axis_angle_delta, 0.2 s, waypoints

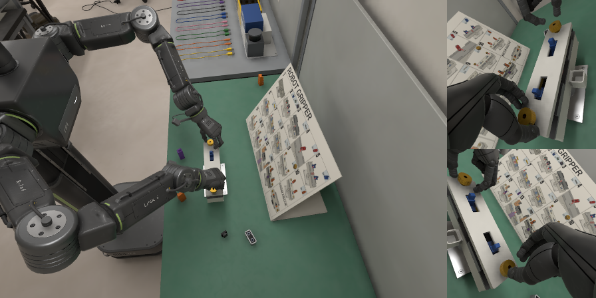R 557 -216 150, 0 -1 -100, 88 48 0, 17, tips 13 24 106, 15 53 101, 5 53 105, -9 34 54, -18 32 50. L 558 -26 122, 0 0 -100, -77 64 0, 35, tips 14 -13 104, 20 -59 105, 5 -60 105, -8 -34 51, -18 -34 46. Base. Camera 615 -592 912, -2 56 -83, 100 -7 -7

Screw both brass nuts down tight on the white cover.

right position: 0.0 0.0 0.5; rotation: 0.67 -0.23 0.70 0.3; gripper: 1.3; thumb: 0.0 0.2 0.0; index: 0.0 0.0 0.0; middle: 0.0 -0.2 0.0; ring: 0.0 0.0 0.0; little: 0.1 0.0 0.0
left position: -0.6 0.3 0.0; rotation: 0.33 -0.17 -0.93 0.2; gripper: 2.9; thumb: -0.2 -0.6 0.0; index: 0.0 -0.1 0.0; middle: 0.0 0.0 0.0; ring: 0.0 0.0 0.2; little: 0.1 0.0 0.2
base: 0.0 0.0 0.0
